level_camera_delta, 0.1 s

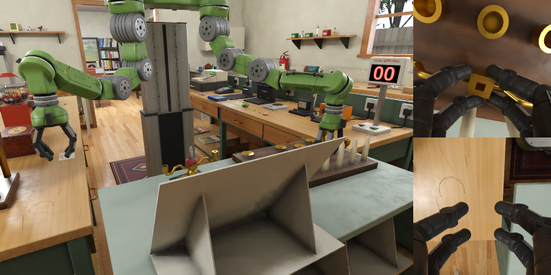R -460 291 713, 0 100 0, 89 0 45, 29, tips 18 -23 147, 18 22 147, -18 22 147, -18 -22 147. L 459 380 900, 0 100 0, 81 0 58, 13, tips 19 12 144, 18 -17 146, -18 -5 141, -18 13 144. Base. Camera 1321, -1 33 94, 100 2 0

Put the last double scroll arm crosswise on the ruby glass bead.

R500500500500500500501t500500499i500500500m500500500r500500500 L461491492500511500487t499497499i500515494m500502499r500490496 B500500500
